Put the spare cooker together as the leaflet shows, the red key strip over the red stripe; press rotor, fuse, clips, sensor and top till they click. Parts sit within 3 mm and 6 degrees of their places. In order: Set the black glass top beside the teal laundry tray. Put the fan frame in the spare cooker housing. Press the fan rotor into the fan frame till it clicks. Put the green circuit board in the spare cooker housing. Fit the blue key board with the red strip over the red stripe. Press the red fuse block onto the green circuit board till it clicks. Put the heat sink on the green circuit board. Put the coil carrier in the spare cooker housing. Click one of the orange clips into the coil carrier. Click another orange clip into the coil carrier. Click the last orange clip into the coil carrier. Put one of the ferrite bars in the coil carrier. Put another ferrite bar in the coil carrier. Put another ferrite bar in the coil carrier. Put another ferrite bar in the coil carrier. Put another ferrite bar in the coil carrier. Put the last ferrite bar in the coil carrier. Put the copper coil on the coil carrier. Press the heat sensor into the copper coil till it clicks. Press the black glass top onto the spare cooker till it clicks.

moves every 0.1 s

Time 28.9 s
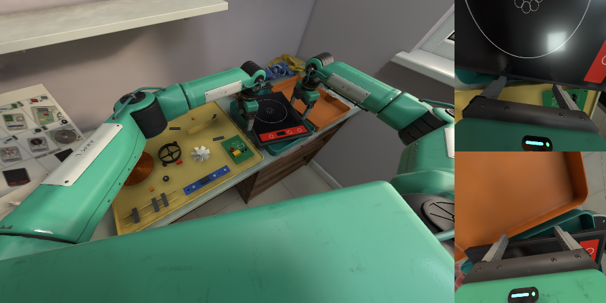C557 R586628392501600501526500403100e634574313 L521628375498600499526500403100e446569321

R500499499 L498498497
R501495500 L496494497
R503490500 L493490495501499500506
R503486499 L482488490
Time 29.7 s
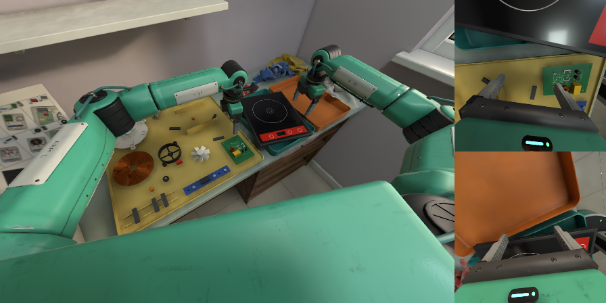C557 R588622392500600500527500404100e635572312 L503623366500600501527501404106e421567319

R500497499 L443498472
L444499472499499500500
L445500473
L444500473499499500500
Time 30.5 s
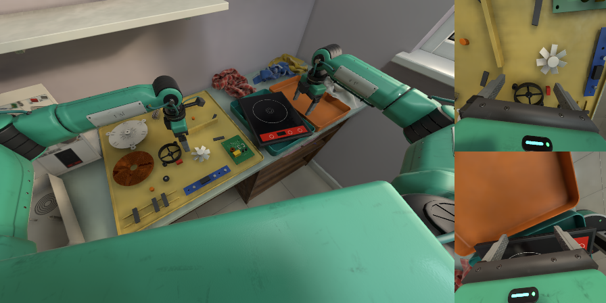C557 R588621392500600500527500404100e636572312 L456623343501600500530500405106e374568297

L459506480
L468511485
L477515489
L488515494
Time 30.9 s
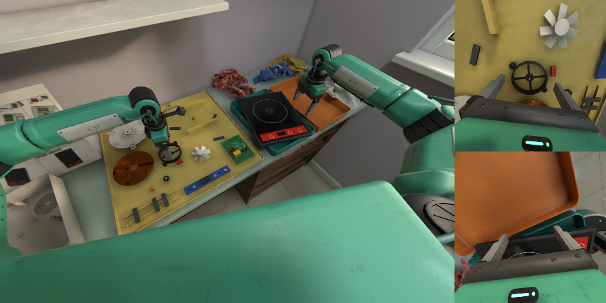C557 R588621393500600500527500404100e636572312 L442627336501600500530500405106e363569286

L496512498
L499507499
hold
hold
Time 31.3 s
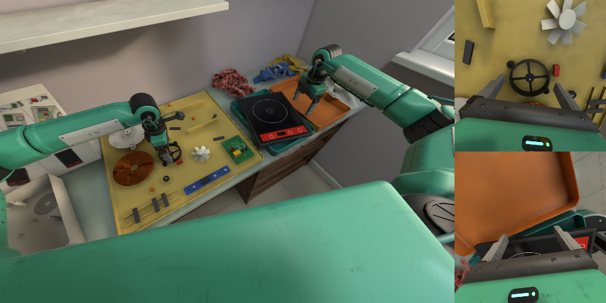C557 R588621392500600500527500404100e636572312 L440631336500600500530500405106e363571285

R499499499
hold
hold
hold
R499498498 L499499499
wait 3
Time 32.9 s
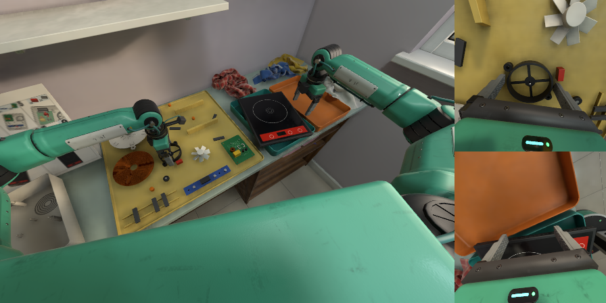C557 R588621392500600500527500404100e636572312 L440637336500600500531500405106e363574284

L499500499501500500460
L499499499501500500460
L500499499500500500460
L500499499500500500490
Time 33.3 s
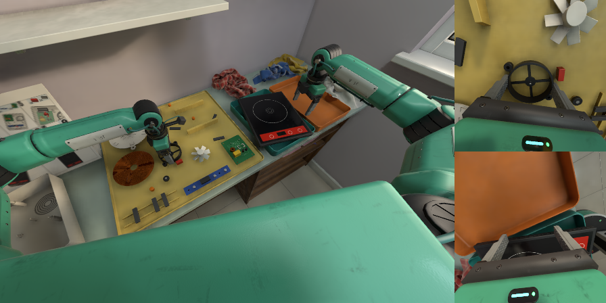C557 R588621392500600500527500404100e636572312 L440637336500600500531500405089e363574284

L500499499500500500490
L499499499500500500490
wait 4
L500491499
L500483499
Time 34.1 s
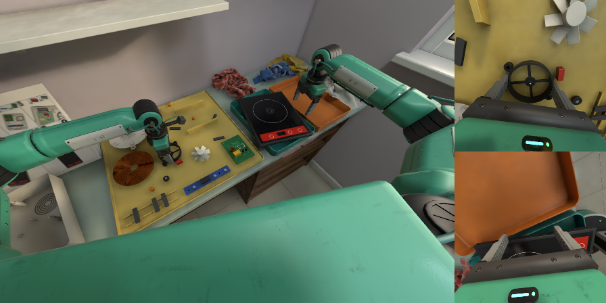C557 R588621392500600500527500404100e636572312 L440636336500600500531500405089e363573284

L499475498
L496471497
L485473492
L473479485500499500500
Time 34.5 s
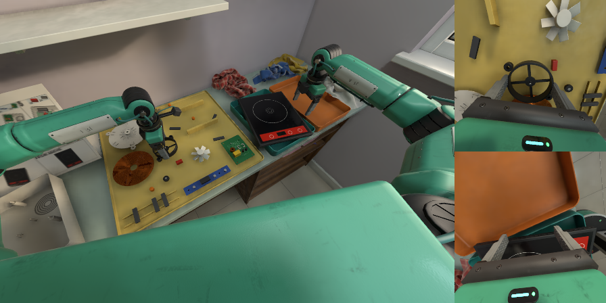C557 R588621392500600500527500404100e635572312 L437624335500600500531500405089e360568282

L459486477500498500500
L449491472500497500500
L445494470500497500500
L444496470499497500500
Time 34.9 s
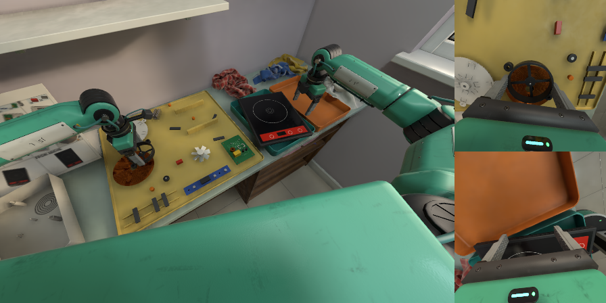C557 R588621392500600500527500404100e636572312 L420620325500600501534501406089e348564261

L444496470499497500500e479489441
L445496471500496500500e483487440
L445496471500496500500
L444496470499497501500
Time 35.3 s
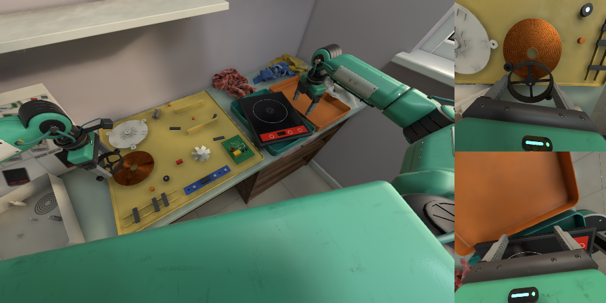C557 R588621392500600500527500404100e636572312 L393618311501600500539500408089e340559234

L444496470500497501500
L445496470500497500500
L446495470500497500500
L446495470500497501500
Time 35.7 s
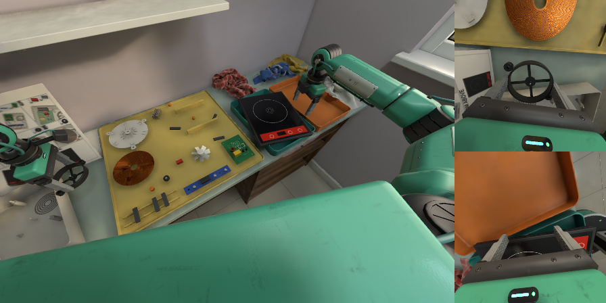C557 R588621393500600500527500404100e636572313 L369617299501600500543500410089e340555210

L448497471500496501500
L452499474
L459504479500498500500
L468510483
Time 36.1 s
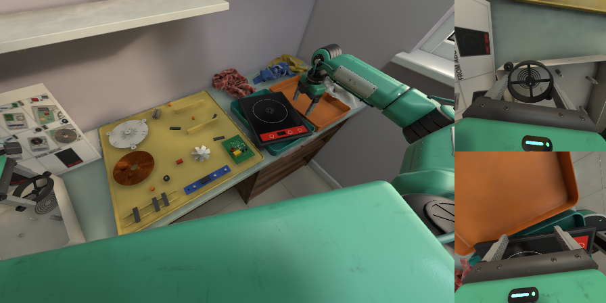C557 R588621393500600500527500404100e636572313 L350616288500600500547500412089e343552195

L481517489
L492522494
L498523498
L500519500
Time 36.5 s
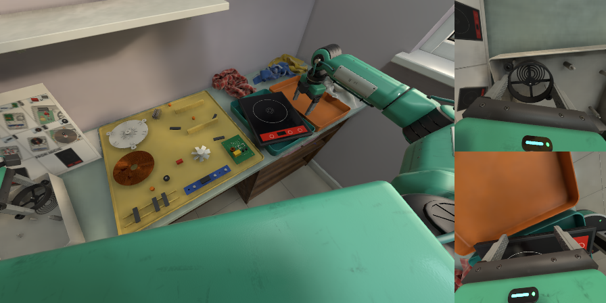C557 R588621393500600500527500404100e636572313 L342626285500600500547500412089e344551193

L501512500
L501506499
L500502499
L500501499
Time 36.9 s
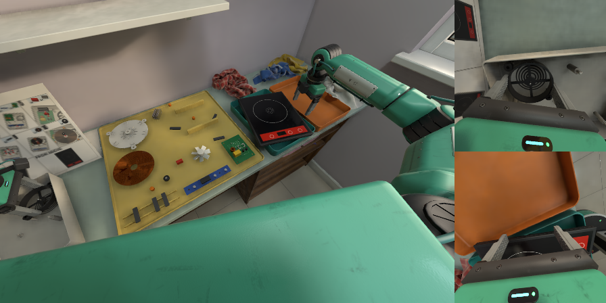C557 R588621393500600500527500404100e636572313 L342630285500600500547500412089e343551194

hold
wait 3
L501499500
hold
hold
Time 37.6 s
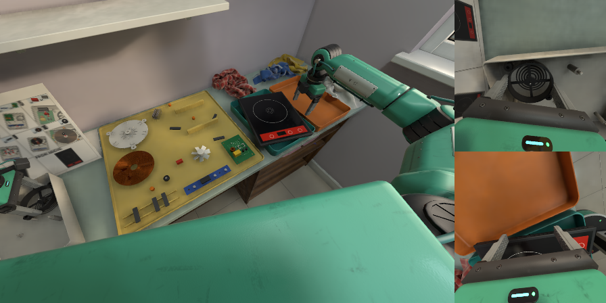C557 R588621393500600500527500404100e636572313 L342630285500600500547500412089e343551194

L501499499
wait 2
L501500498
L501501497
L501502497500499500500
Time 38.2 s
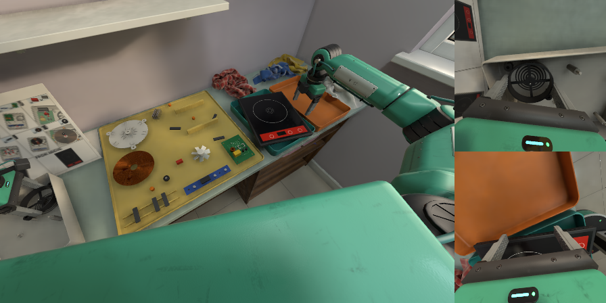C557 R588621393500600500527500404100e636572313 L342630284500600500548500412089e343551194

L500504498
L500504499
L500503499
L501502499
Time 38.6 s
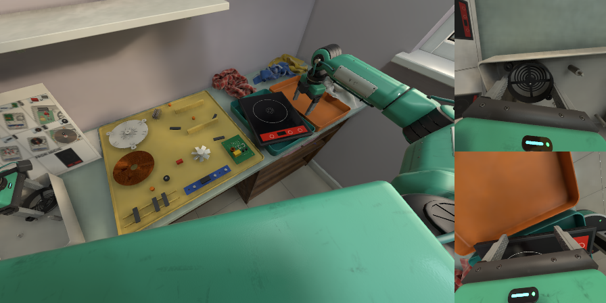C557 R588621393500600500527500404100e636572313 L342632284500600500548500412089e343551194

L501502499
L501502499
L500502500
L500502500
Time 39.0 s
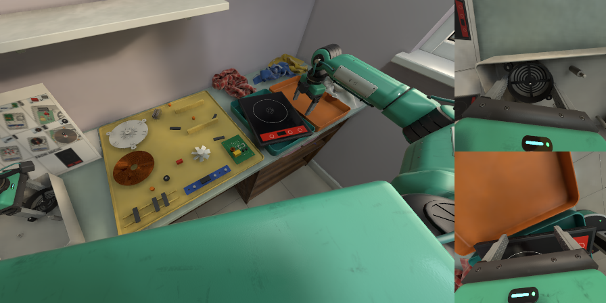C557 R588621393500600500527500404100e636572313 L343634284500600500548500412089e343551195

L500502499
L501502499
L501502499
L500502500
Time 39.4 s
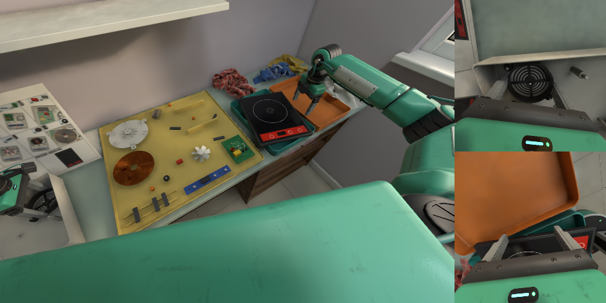C557 R588621393500600500527500404100e636572313 L343635284500600500548500412089e343551195

L500502499
L500502499
hold
hold
L501500499500500500514
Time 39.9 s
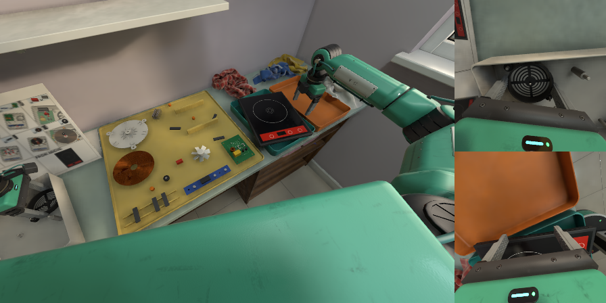C557 R588621393500600500527500404100e636572313 L342636284500600500548500412089e343551195

L501500499500500500510
hold
hold
L500495499
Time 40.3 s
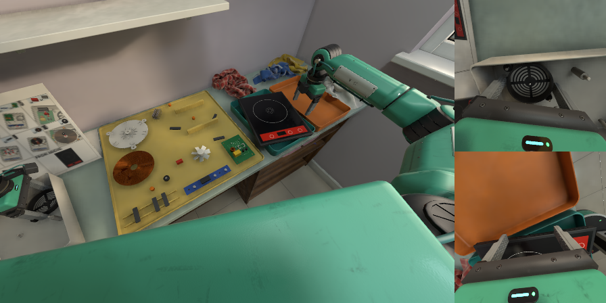C557 R588621393500600500527500404100e636572313 L343636284500600500548500412099e343551195

L501487500e500503498
L501477500e500504495
L501466499e502501494
L504464500
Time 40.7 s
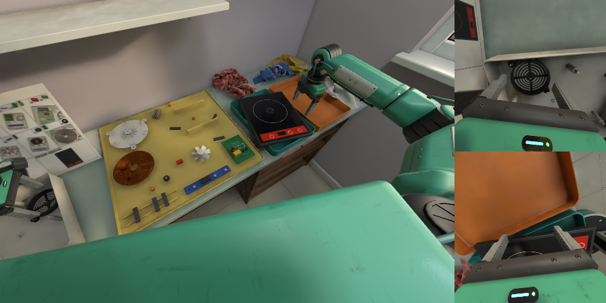C557 R588621393500600500527500404100e636572313 L343627284500600500548500412099e344552193

L510472502
L522481508500502500460
L538488514500506500460
L550494518500510500460
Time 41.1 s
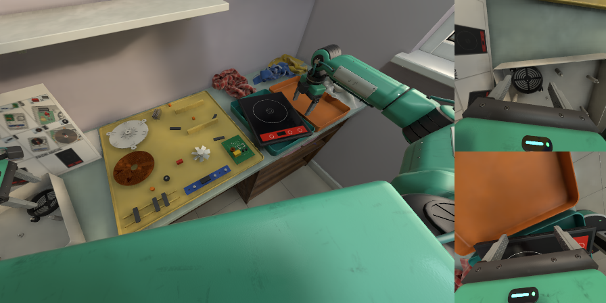C557 R588621393500600500527500404100e636572313 L350618287500600500546500411080e343552195

L557498521500514500468
L559501522500515500500
L560503523500515500500
L559503523500515499500
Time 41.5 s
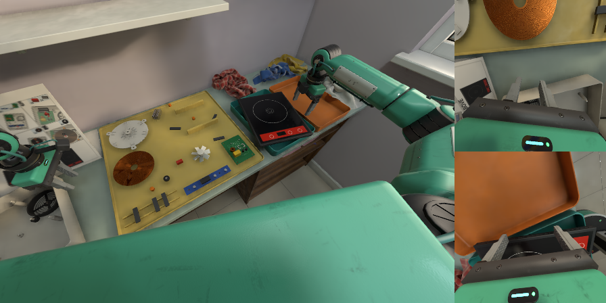C557 R588621393500600500527500404100e636572313 L377618298499600500524500403037e340556213

L558502523500515499500
L559501522500516500500e502510561
L558502521500516500500e507509563
L557502521500515500500e512509564
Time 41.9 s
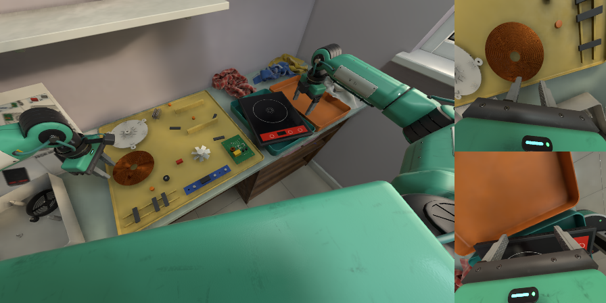C557 R588621393500600500527500404100e636572312 L402619308499600500501500400037e341560238

L558503522500515499500e518510566
L558502523500515499500e523509566
L558502522500515500500
L558502522501515500500
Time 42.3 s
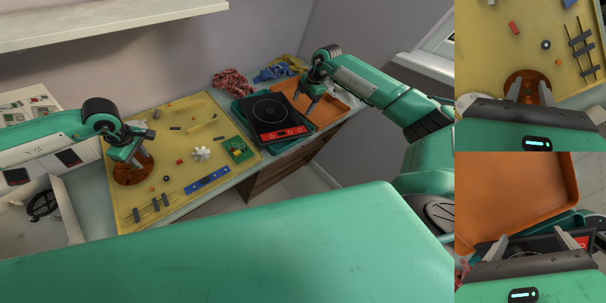C557 R588621392500600500527500404100e636572312 L428621318499600499478499402037e350565267

L558502521501515499500
L558502521500515499500
L557502522500515500500
L553503521501513500500
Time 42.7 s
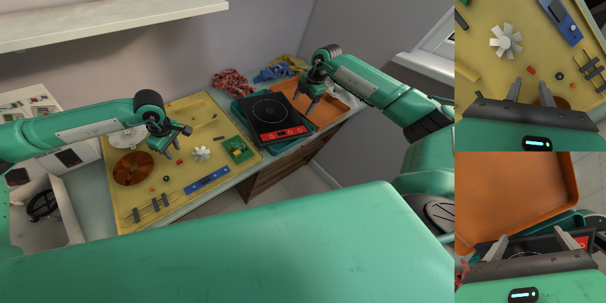C557 R588621392500600500527500404100e636572312 L453622328499600499456499410037e368568291

L545504518501510499500
L536507514501507499500e532503525
L529512510
L521514506
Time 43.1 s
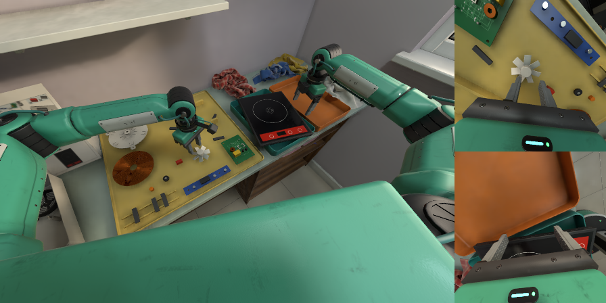C557 R588621392500600500527500404100e635572312 L469625334500600500447500415037e383570303

L510514502
L501509500
L498504499
hold
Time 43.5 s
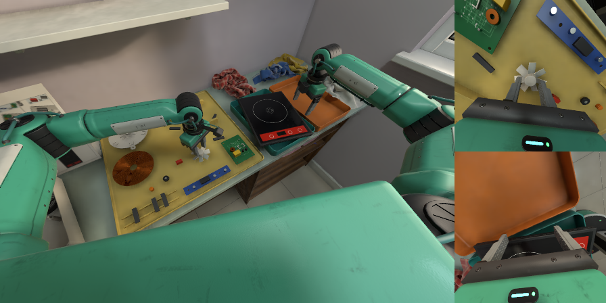C557 R588621392500600500527500404100e636572312 L473630336500600500447500415037e385572304

hold
hold
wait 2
L498499499
hold
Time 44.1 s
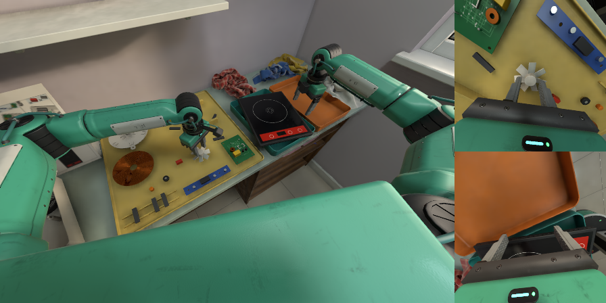C557 R588621392500600500527500404100e635572312 L473630336500600500447500415037e385572304

hold
hold
L499502499
L499505499500499500500
L499508499
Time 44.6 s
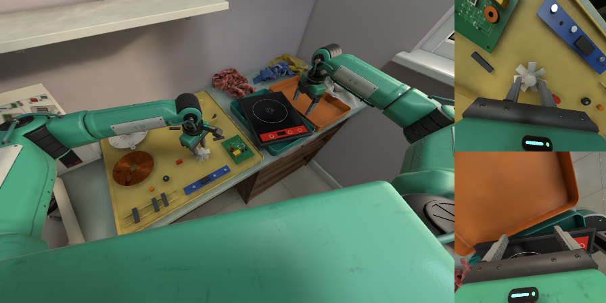C557 R588621392500600500527500404100e635572312 L473631336500600500448500415037e385573304

L499509499
L499507498
L499504498
hold
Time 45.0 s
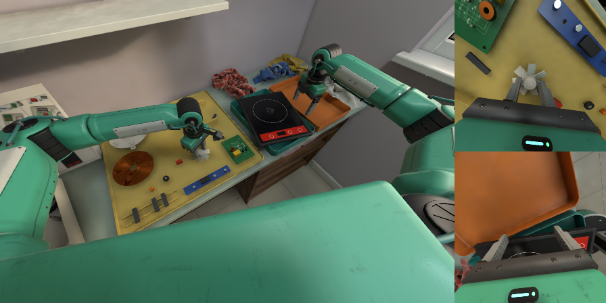C557 R588621392500600500527500404100e635572312 L472634335500600500448500415037e385575304

hold
L500499500500500500462
hold
L499499499
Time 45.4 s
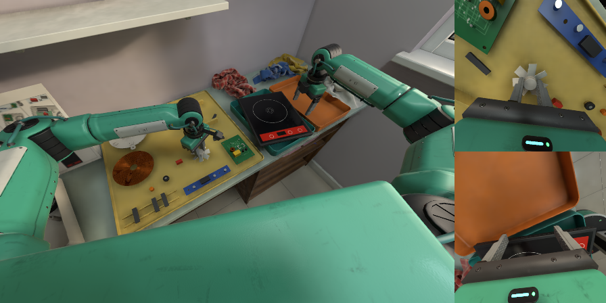C557 R588621392500600500527500404100e635572312 L473635336500600500448500415026e385575304

hold
hold
hold
L500491499
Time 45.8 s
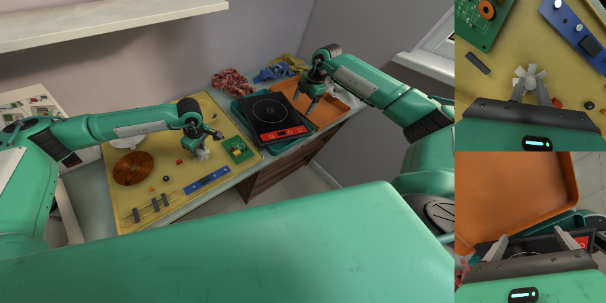C557 R588621392500600500527500404100e635572312 L472634336500600500448500415026e385575304

L500482499
L499475498
L495472497
L483474493
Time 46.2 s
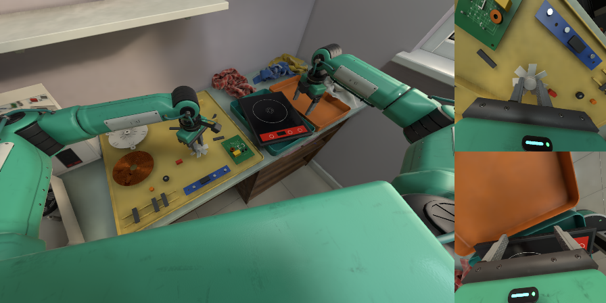C557 R588621392500600500527500404100e635572312 L471623335500600500448500415026e384570304

L469480487500501500500
L455486481500504500500
L445492477500506500500
L441495475499507500500
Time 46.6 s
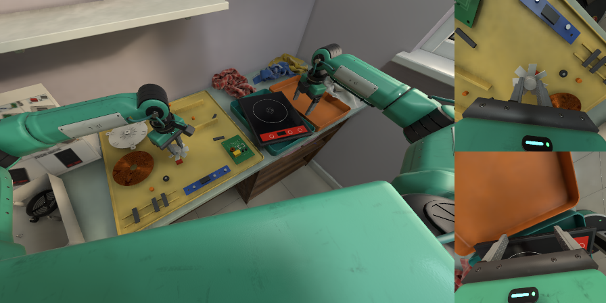C557 R588621392500600500527500404100e636572312 L451618327500600501442501418026e368566292

L440495475499507500500
L441496476499507500500
L441497477500508501500e464492442
L441498476500508501500e469488440
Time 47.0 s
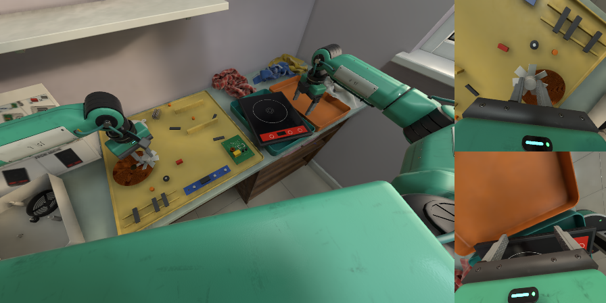C557 R588621392500600500527500404100e636572312 L425617317500600501433500425026e350563267

L441497476500507500500
L441497476499507500500
L441497476499507501500
L441497476500507501500
